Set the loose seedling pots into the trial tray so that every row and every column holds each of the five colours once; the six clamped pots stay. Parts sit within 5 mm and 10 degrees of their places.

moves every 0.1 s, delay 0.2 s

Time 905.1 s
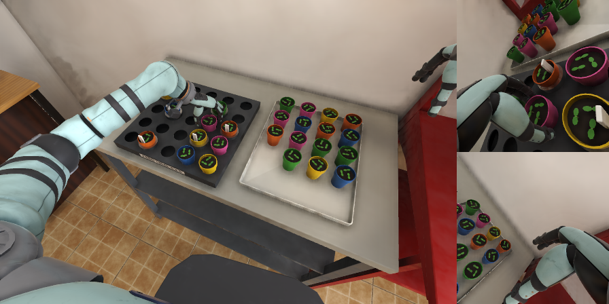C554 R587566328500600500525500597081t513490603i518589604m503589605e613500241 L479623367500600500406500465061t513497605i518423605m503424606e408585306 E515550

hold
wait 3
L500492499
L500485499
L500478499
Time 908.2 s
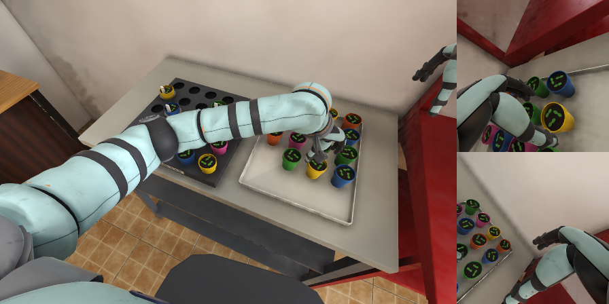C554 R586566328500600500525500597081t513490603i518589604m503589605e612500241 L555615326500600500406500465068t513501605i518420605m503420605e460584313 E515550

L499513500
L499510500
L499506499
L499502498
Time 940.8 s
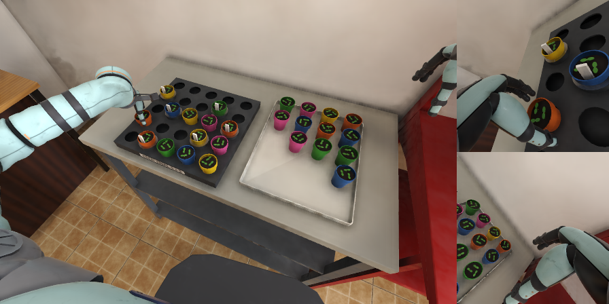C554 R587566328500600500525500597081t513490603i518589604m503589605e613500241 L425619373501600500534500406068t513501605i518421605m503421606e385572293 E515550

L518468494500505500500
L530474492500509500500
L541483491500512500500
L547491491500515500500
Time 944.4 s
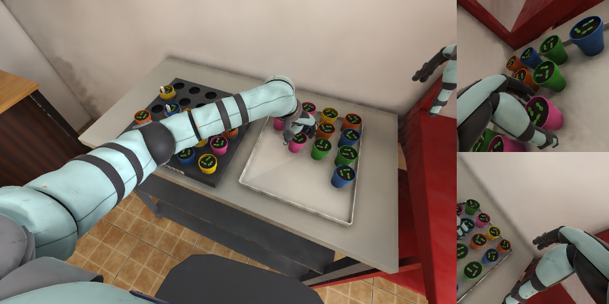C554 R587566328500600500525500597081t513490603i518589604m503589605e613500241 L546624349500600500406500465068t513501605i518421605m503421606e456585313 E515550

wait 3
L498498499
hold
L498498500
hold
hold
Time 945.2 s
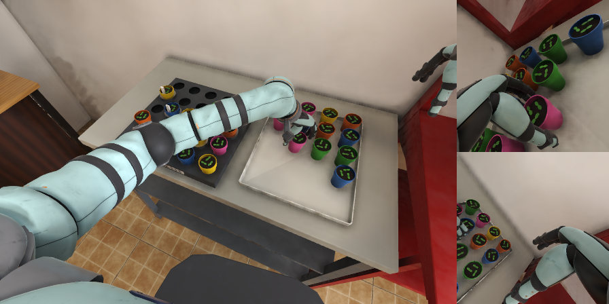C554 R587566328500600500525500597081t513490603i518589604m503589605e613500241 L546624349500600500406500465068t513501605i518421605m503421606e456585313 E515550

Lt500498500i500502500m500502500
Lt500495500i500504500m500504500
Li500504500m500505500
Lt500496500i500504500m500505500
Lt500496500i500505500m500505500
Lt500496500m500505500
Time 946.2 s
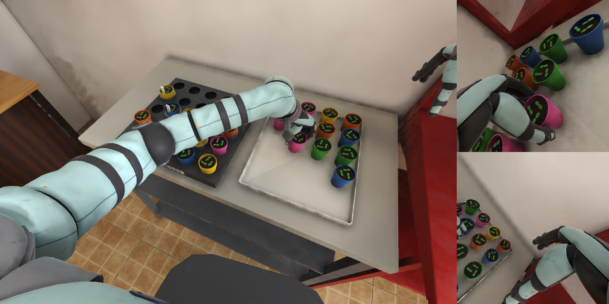C554 R587566328500600500525500597081t513490603i518589604m503589605e613500241 L546624349500600500406500465050t513493605i518430605m503431606e456585313 E515550

Lt500499500i500501500m500501500
Lt500494500i500503500m500501499
Lt500488499i499506499m500502499
Lt501485499i499508499m500504499
Lm500505499
L499497499t501485498i500510499m501507499
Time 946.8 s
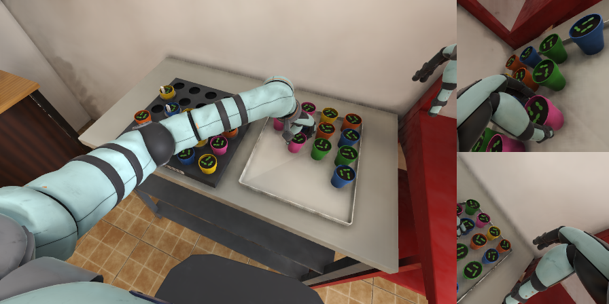C554 R587566328500600500525500597081t513490603i518589604m503589605e613500241 L546624349500600500406500465044t513490605i518433605m503434605e456585313 E515550

L498492499
L498485499
L499478499
L499473499
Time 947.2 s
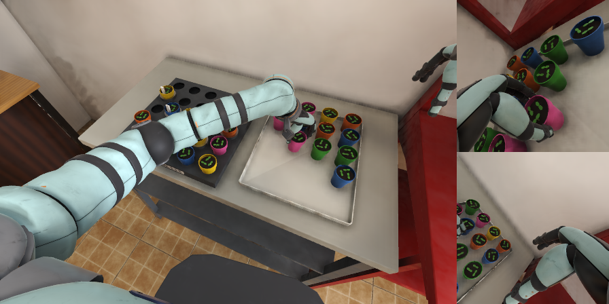C554 R587566328500600500525500597081t513490603i518589604m503589605e613500241 L545621349500600500406500465043t513490605i518434606m504434606e456584314 E515550

L496467498500499500500
L491464499500497500500
L480465501500493500500
L466468503500489500500
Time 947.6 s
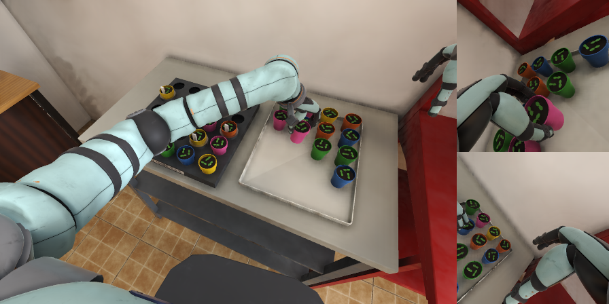C554 R587566328500600500525500597081t513490603i518589604m503589605e613500241 L544608349500600500407500463043t513490605i518434606m504434606e454578317 E515550

L455478502500487500500
L450488501499486500500e459502500
L448495503499484500500
L448499505499483500500
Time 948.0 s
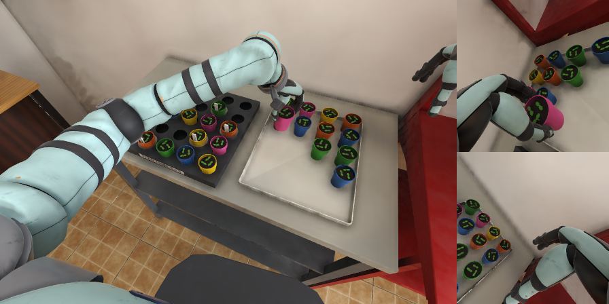C554 R587566328500600500525500597081t513490603i518589604m503589605e613500241 L526598350501600501416501446043t513490605i518434606m504434606e438576319 E515550

L448500505499483500500
L449500503499483501500
L450500502500482501500
L451501501500482501500
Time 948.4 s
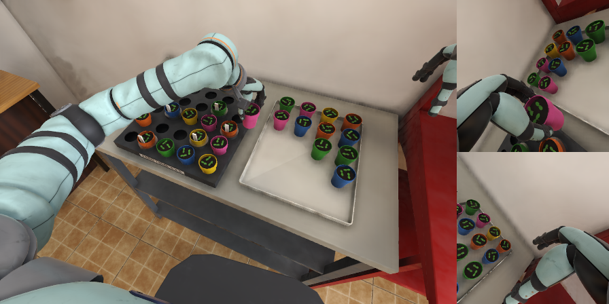C554 R587566328500600500525500597081t513490603i518589604m503589605e613500241 L504598352501600500433501426043t513490605i518434606m504434606e419576315 E515550

L452501501499481501500
L453499501499481500500e469495485
L453499502499482501500
L452499502500482501500
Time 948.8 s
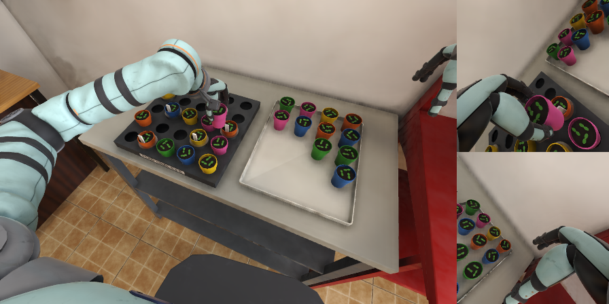C554 R587566328500600500525500597081t513490603i518589604m503589605e613500241 L483598352501600500457501410043t513490605i518434606m504434606e403573309 E515550

L452499503500481501500
L452499503499482501500
L451498503500482500500
L451497503500482500500
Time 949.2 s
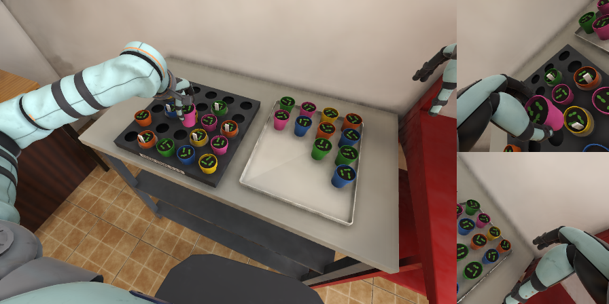C554 R587566328500600500525500597081t513490603i518589604m503589605e613500241 L461598354501600500483500401043t513490605i518434606m504434606e390567300 E515550

L453498503500484501500
L454499503500485501500
L457500503500486501500
L460501503500488501500e488489483
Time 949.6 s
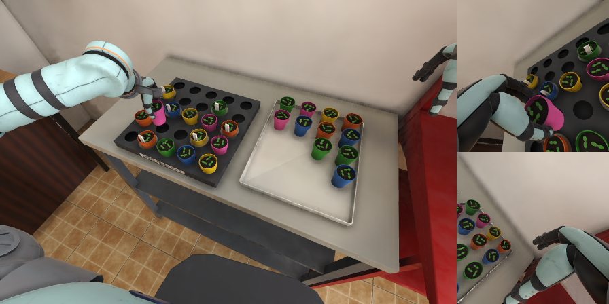C554 R587566328500600500525500597081t513490603i518589604m503589605e613500241 L440598355501600500508500400043t513490605i518434606m504434606e379559290 E515550

L463505502500489500500
L467509501500490500500
L474515500500491501500
L481519500500493501500
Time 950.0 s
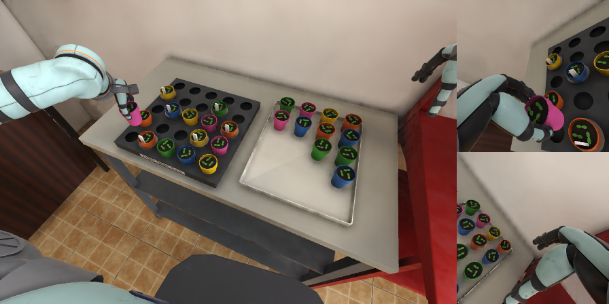C554 R587567329500600500525500597081t513490603i518589604m503589605e613501242 L424601357501600500526500403043t513490605i518434606m504434606e374554283 E515550

L488522500500495500500
L494523499500496500500
L498521499
L500519498
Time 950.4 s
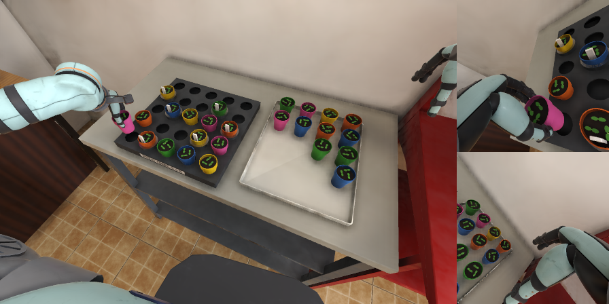C554 R587567329500600500525500597081t513490603i518589604m503589605e613500242 L417612357501600500534500406043t513490605i518434606m504434606e374558281 E515550

L500517498
L500514499
L501511499
L501509499
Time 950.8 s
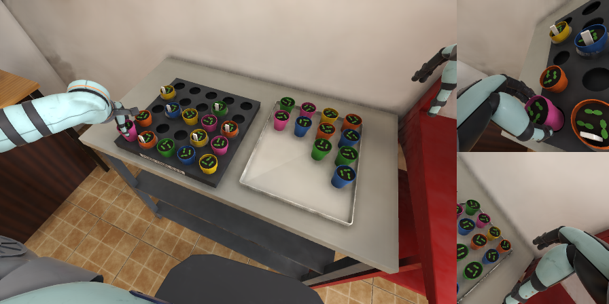C554 R587567329500600500525500597081t513490603i518589604m503589605e613501242 L417620357501600500534500406043t513490605i518434606m504434606e375564281 E515550

L501506499
L500504499
hold
hold
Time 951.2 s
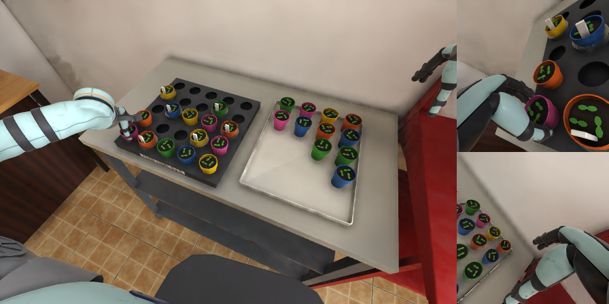C554 R587567329500600500525500597081t513490603i518589604m503589605e613501242 L417624357501600500534500406043t513490605i518434606m504435606e375567281 E515550

L500499499t501489499i499507499m500504499
Lt500496500i500502500m500501500
Lt500501500i500499500m500499500
Lt500501500i500499500m500499500
Lt500502500i500498500m500498500
Lt500502500i500498500m500497500
Lt500505500i500493500m500493500
Lt500510500i500489500m500488500
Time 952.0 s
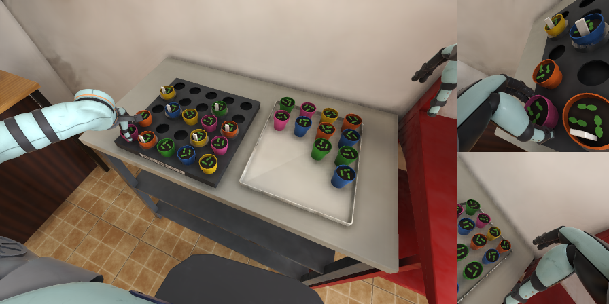C554 R587567329500600500525500597081t513490603i518589604m503589605e613501242 L417624357500600500534500406049t513493605i519431606m503432606e375567281 E515550

Lt500507500i499490500
hold
hold
hold
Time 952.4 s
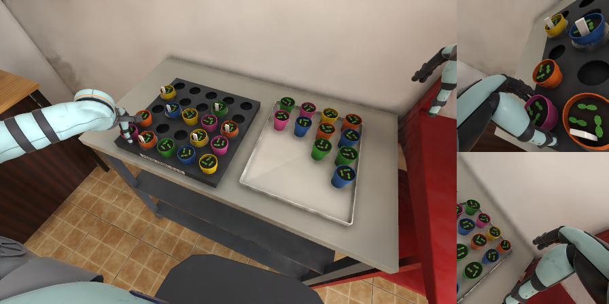C554 R587567329500600500525500597081t513490603i518589604m503589605e613501242 L417624357500600500534500406068t513501605i518420606m503420606e375567281 E515550

hold
hold
L501499499
L502499498
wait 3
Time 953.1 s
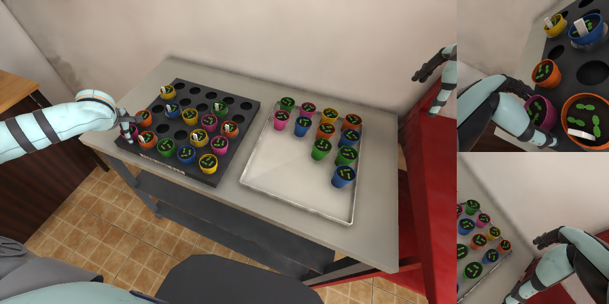C554 R587567329500600500525500597081t513490603i518589604m503589605e613501242 L418624357500600500534500406068t513501605i518420606m503420606e375567281 E515550

L500491499
L500484499
L500478499
L500473499
L501466499500501500500
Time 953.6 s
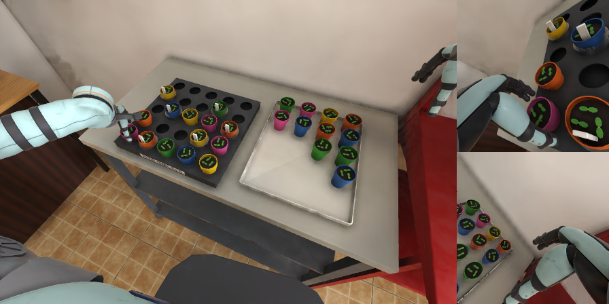C554 R587567329500600500525500597081t513490603i518589604m503589605e613501242 L418620357501600500534500406068t513501605i518420606m503420606e375563281 E515550

L502461499500503500500
L504457497500507500500
L507456495500509500500
L511458493500509500500
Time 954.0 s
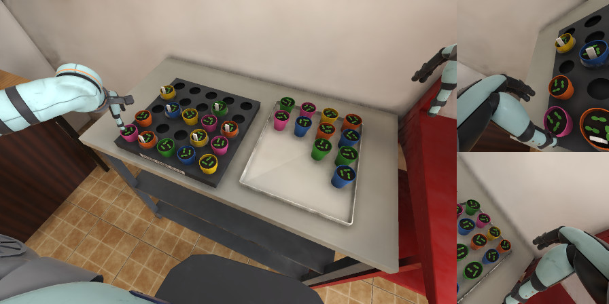C554 R587567329500600500525500597081t513490603i518589604m503589605e613501242 L418605357500600500531500405068t513501605i518420606m503420606e373552280 E515550

L515462492499509500500
L517467490499508500500
L518472489500507500500
L518476490500507500500
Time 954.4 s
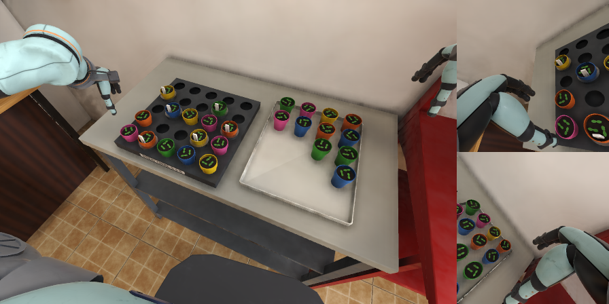C554 R587567329500600500525500597081t513490603i518589604m503589605e613500242 L424588354500600500517500401068t513501605i518420606m503420606e373542280 E515550

L517479490500506500500
L516483491500505499500
L516486492500505499500
L514488493500504500500
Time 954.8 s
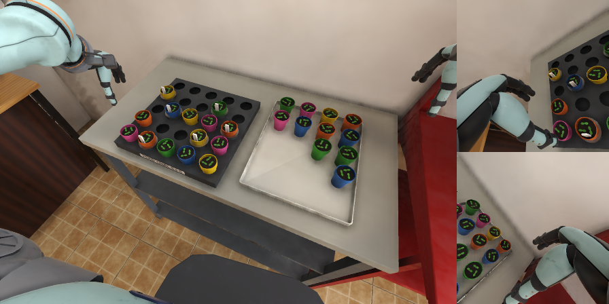C554 R587567329500600500525500597081t513490603i518589604m503589605e613500242 L431578350500600500507500400068t513501605i518420606m503420606e374540281 E515550

L512490494500503500500
L509492494500502500500
L506494495500502500500
L503496497
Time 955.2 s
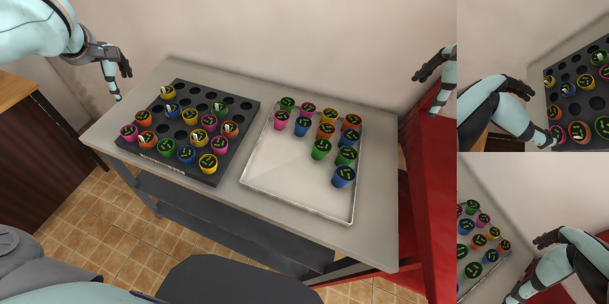C554 R587567329500600500525500597081t513490603i518589604m503589605e613500242 L437573348500600500502500400068t513501605i518420606m503420606e375540284 E515550

hold
hold
E502500
E518501
E546502
